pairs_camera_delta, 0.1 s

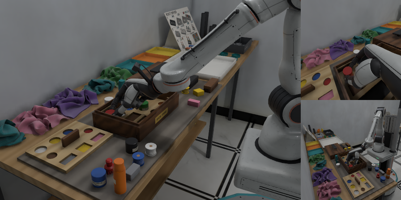R -135 43 985, -65 73 21, -22 -45 87, 17, tips 21 42 177, 21 96 178, 9 64 89, -14 60 80, -31 59 73. Camera 536, 1 -90 -44

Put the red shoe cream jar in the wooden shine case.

position x=+0 y=+1 z=+1 grip=-15 thumb thumb_x=+2 thumb_y=+9 thumb_z=-2 index index_x=+1 index_y=-9 index_z=-2 middle middle_x=+0 middle_y=+0 middle_z=+0 ring ring_x=+0 ring_y=+0 ring_z=+0 little little_x=+0 little_y=+0 little_z=+0
